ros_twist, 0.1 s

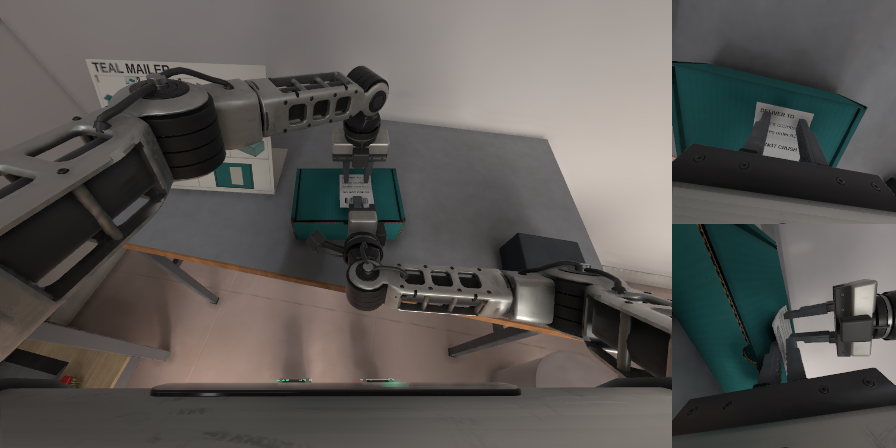R 444 -47 102, 96 0 -26, 26 0 96, 8. L 530 -49 97, 5 0 -100, 0 -100 0, 36. Base. Head 0 56. Camera 110 0 521, 56 0 -83, 0 -100 0

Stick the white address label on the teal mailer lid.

right_twist: {linear: {x: 0.000, y: 0.000, z: 0.000}, angular: {x: 0.00, y: 0.00, z: 0.00}}
right_gripper: {position: 0.009}
left_twist: {linear: {x: 0.000, y: 0.000, z: 0.000}, angular: {x: 0.00, y: 0.00, z: 0.00}}
left_gripper: {position: 0.036}
cmd_vel: {linear: {x: 0.000, y: 0.000}, angular: {z: 0.00}}
head: {pan: 0.00, tilt: 0.00}
